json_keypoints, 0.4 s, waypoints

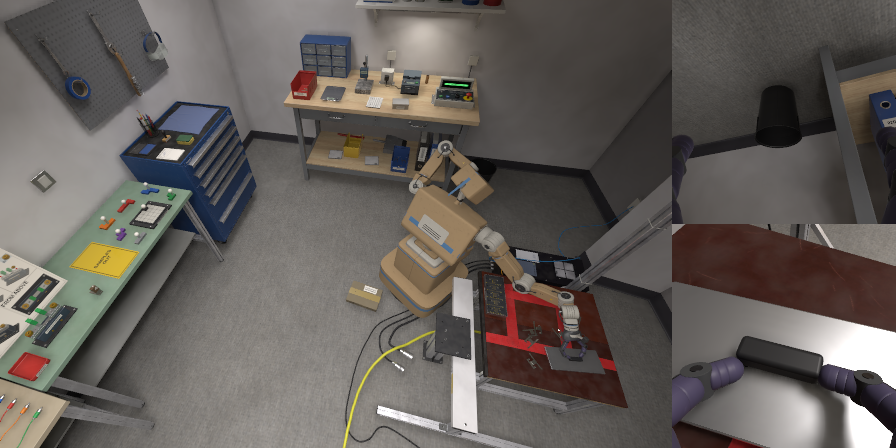R -1 -913 24, -37 -66 -66, -87 49 0, 49, tips 0 -36 139, 0 30 134. L 506 157 145, 53 20 -82, -34 94 0, 126, tips 0 75 146, 0 -74 147. Base. Camera -1148 -536 1673, 36 51 -78, 79 -61 -4
{"right": {"points": [43.7, -834.1, 102.9, 29.5, -929.7, 23.9, -30.5, -895.7, 23.6], "thumb": [0.0, -35.7, 138.6], "index": [0.0, 29.8, 133.9]}, "left": {"points": [441.7, 133.3, 243.8, 480.5, 225.6, 145.2, 530.5, 88.3, 144.7], "thumb": [0.0, 74.5, 146.0], "index": [0.0, -74.0, 146.6]}, "base": [0.0, 0.0, 0.000]}

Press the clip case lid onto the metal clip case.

{"right": {"points": [34.7, -820.7, 103.7, 22.5, -913.4, 23.8, -26.8, -891.6, 24.2], "thumb": [0.0, -22.7, 134.6], "index": [0.0, 13.9, 128.0]}, "left": {"points": [441.7, 133.4, 243.7, 480.5, 225.6, 145.1, 530.5, 88.3, 144.6]}, "base": [0.0, -0.1, 0.000]}
